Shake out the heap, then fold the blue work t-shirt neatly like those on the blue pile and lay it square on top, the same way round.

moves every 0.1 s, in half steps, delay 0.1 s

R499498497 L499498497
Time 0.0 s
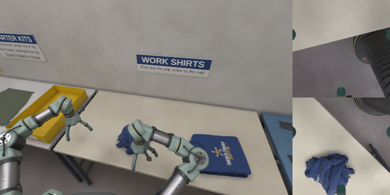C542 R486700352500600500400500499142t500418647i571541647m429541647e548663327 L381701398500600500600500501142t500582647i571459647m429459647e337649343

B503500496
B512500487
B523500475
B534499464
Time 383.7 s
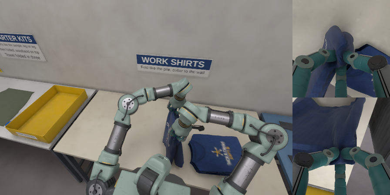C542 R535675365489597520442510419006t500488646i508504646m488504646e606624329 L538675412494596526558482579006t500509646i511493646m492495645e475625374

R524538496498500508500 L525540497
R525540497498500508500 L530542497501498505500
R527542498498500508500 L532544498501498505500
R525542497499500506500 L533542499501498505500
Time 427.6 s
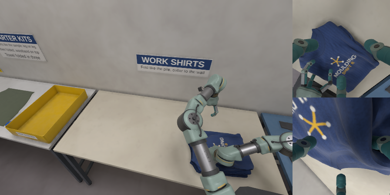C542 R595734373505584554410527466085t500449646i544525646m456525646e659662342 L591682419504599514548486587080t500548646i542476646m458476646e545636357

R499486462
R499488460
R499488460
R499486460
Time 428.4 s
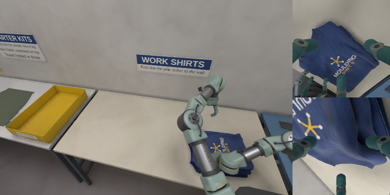C542 R594731362505584554410527466085t500449646i544525646m456525646e657658340 L591682419504599514548486587080t500548646i542476646m458476646e545636357

R510448452
R519440458494496499500
R528436465486490496500
R544436473480484495500
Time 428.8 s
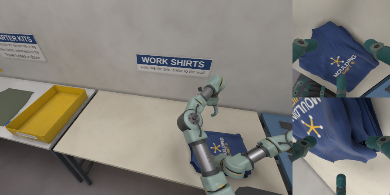C542 R595724355505584554410527466085t500449646i544525646m456525646e657652339 L590682419504599514548486587080t500548646i542476646m458476646e545636357

R563436477474482493500
R586436482472480492500
R603434485469480493500
R621434489469480493500
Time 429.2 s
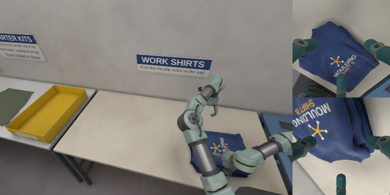C542 R603715351503590544414525455085t500449646i544525646m456525646e668647339 L591682419504599514548486587080t500548646i542476646m458476646e545636357

R626436492471480494500
R597452493479484497500
R559472496
R524488496
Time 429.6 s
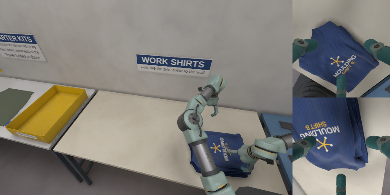C542 R621706350502595530420520443085t500449646i544525646m456525646e689642337 L591682419504599514548486587080t500548646i542476646m458476646e545636357

hold
hold
hold
hold
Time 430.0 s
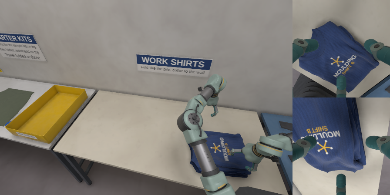C542 R624705349502596527421518441085t500449646i544525646m456525646e692642336 L590682419504599514548486587080t500548646i542476646m458476646e544636357

hold
hold
R502498497
hold
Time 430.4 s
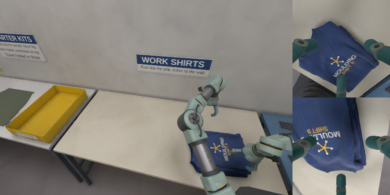C542 R624705349502596527421519441085t500449646i544525646m456525646e693642336 L591682419504599514548486587080t500548646i542476646m458476646e545636357

hold
hold
L508524491492488502500t500504500i503497500m497498500
L513552487482476503500t500513500i511493500m489493500
L516580482474466505500t500513500i511493500m489493500
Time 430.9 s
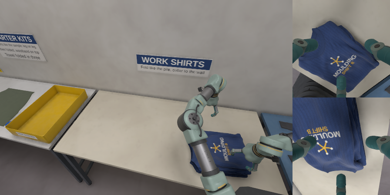C542 R624705349502596527421519441085t500449646i544525646m456525646e693642336 L591683418503599512546488588084t500550647i543475646m457475646e545636357

L518588483471462506500
L518592483471460506500
L517592484471462506500
L515592486471462506500
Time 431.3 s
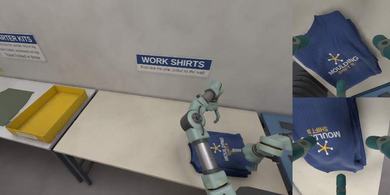C542 R624705349502596527421518441085t500449646i544525646m456525646e693642336 L593697416499600497528503596106t500561647i553469647m447469646e550642361

L516594489471466506500
L518596494473474507500
L519600495472486504500
L518600497472494504500
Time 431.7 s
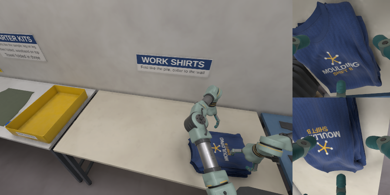C542 R624705349502596527421519441085t500449646i544525646m456525646e693642336 L595712415498598481511519598107t500561647i553469646m447469646e556651366

L516598496473498502500
L514590497475500503500
L510580495477500503500
L505566491482500503500
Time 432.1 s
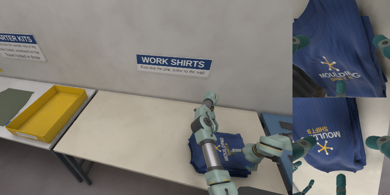C542 R624705349502596527421519441085t500449646i544525646m456525646e693642336 L598727414497594466509534594107t500561647i553469646m447469646e567663370

L503554488486500501500
L500538484490500501500
L499526478490500501500
L498516476
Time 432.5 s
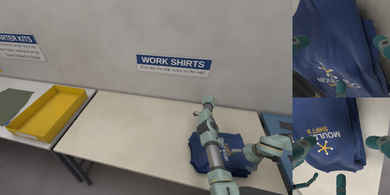C542 R624705349502596527421519441085t500449646i544525646m456525646e693641336 L598736414496591459508541591107t500561647i553469646m447469646e577672371

L499510471493500500500
L498504468493500500500
L498500468493500500500
L498498468493500500500
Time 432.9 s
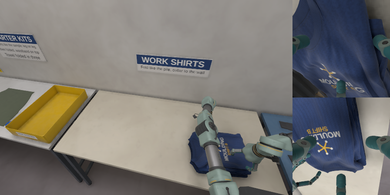C542 R624705349502596527421519441085t500449646i544525646m456525646e693641336 L598738410496589455508545589107t500561647i553469646m447469646e575673371

L500496469495500501500
L499496471493500500500
L498496473493500500500
L499496478495500501500
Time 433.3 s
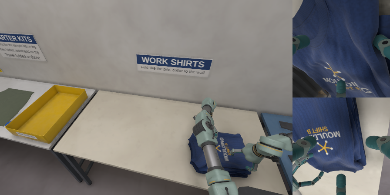C542 R624705349502596527421519441085t500449646i544525646m456525646e693642336 L598738406496588452508548587107t500562646i553469646m447469646e571672371

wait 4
Lt500499500
hold
L501500491
hold
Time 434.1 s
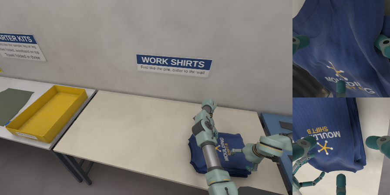C542 R624705349502596527421519441085t500449646i544525646m456525646e693642336 L597738405495587450508550586107t500562646i553469646m447469646e570672371

hold
hold
Lt500499501
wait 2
L500500488497500501500
L499502486495500501500
L499502483493500500500
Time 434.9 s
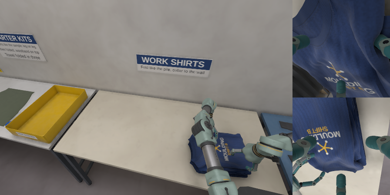C542 R624705349502596527421519441085t500449646i544525646m456525646e693642336 L597738405495587451508549587107t500562647i553469646m447469646e570672371

L500502481493500500500
L499502478493500500500t500498500
L498502476492500502500
L498502476490500501500
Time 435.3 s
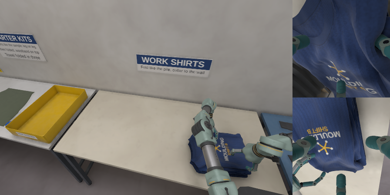C542 R624705349502596527421519441085t500449646i544525646m456525646e693642336 L597738404495586449508551586107t500562647i553469646m447469646e569672371

L498502473
L498502473490500501500
L499500471
L497500470490500501500t500499500
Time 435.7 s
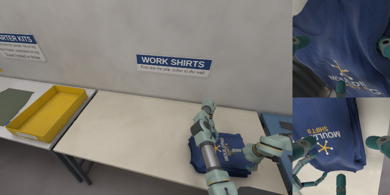C542 R624705349502596527421519441085t500449646i544525646m456525646e693642336 L597737401495585447508553584106t500561647i553469646m447469646e568671371

L498498468
hold
L500500481495500501500
hold
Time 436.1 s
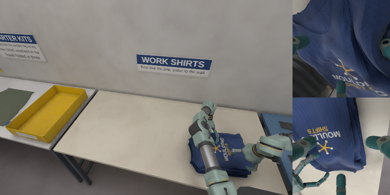C542 R624705349502596527421519441085t500449646i544525646m456525646e693642336 L597737398495583445508556583106t500561646i553469646m447469646e565671371

Lt500500501
hold
Lt500501500
hold
hold
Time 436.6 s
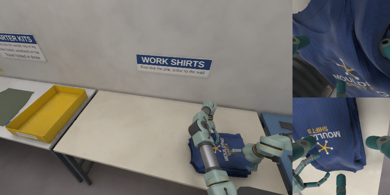C542 R624705349502596527421519441085t500449646i544525646m456525646e693642336 L597737397495583444508556582106t500561646i553469646m447469646e565671371

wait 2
L500500488
L499500486
L499500483t500501501
L500500481
hold
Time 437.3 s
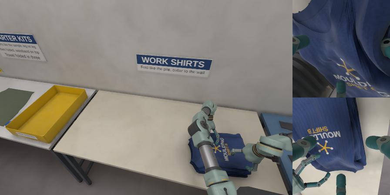C542 R624705349502596527421519441085t500449646i544525646m456525646e693642336 L597737397495583444508556582107t500562646i553469646m447469646e564671371

L499502486
Lt500498500
hold
hold
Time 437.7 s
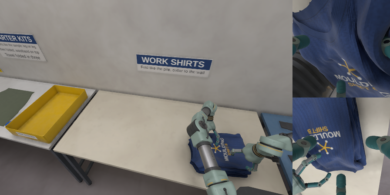C542 R624705349502596527421519441085t500449646i544525646m456525646e693642336 L597737396495583444508556582108t500563647i553469646m447469646e563670370

Lt500498500
L501500491
L500492493
L500482493
L501478494
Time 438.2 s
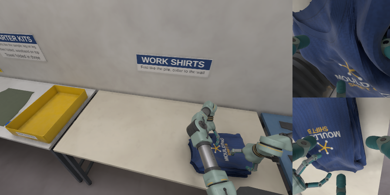C542 R624705349502596527421519441085t500449646i544525646m456525646e693642336 L596737395495582444508557582106t500561646i553469646m447469646e563670370

L502476497500500500500
L501480505503500499500t500501500
L502484515507500500500
L503490525510500499500
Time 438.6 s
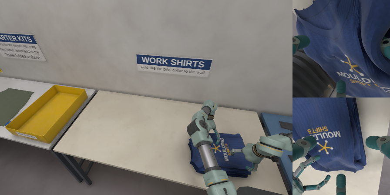C542 R624705349502596527421519441085t500449646i544525646m456525646e693642336 L596734396495582444508557582106t500561647i553469646m447469646e563669370

L505492534512500500500
L506494536513500498500
L505494538514500499500
L505494538514500499500
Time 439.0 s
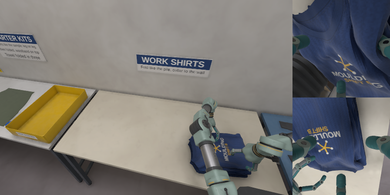C542 R624705349502596527421519441085t500449646i544525646m456525646e693642336 L597733402495586448508552585107t500562647i553469646m447469646e566668371

L505492538517500499500
L504486540519500500500
L504478540523500497500
L502464539527502498500
